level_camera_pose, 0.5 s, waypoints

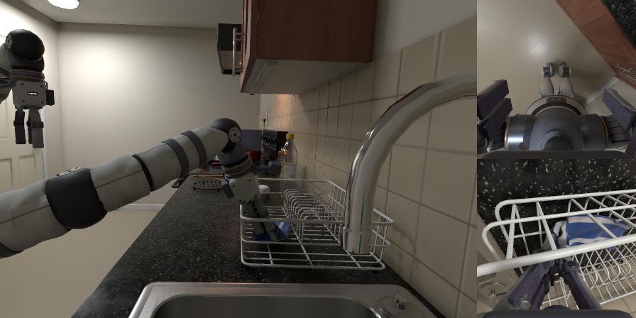R 63 225 593, 39 88 25, -2 -27 96, 2. L -493 65 640, 0 100 0, 73 0 -69, 120. Camera 1221, 0 13 99, 100 -3 0
R516556398539588525498473596002 L377516410500600500573500431120

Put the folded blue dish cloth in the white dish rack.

R516556398539588525498473596026
